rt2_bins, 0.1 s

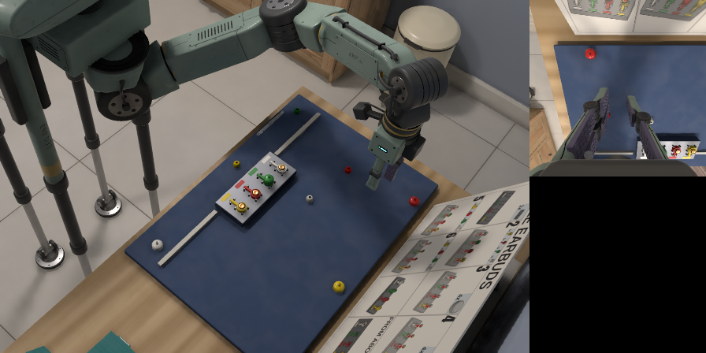R 754 146 94, -1 0 -100, -2 -100 0, 27. Base. Camera 932 -541 1006, -30 49 -82, 78 62 8

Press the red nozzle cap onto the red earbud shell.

0 139 135 125 128 128 128 197 128 128 128
